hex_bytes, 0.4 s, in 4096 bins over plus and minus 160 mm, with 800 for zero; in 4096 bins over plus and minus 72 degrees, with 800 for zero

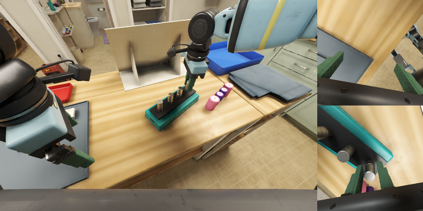R 127 295 352, 0 100 -1, -7 1 100, 29. L -185 237 92, 0 100 0, 66 0 -75, 110. Base. Head 0 51. Camera 383, 0 77 63, 100 0 0

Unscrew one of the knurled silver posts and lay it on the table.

7FB8067FE8017FF7F9DCC800800800800800800000800800800800800
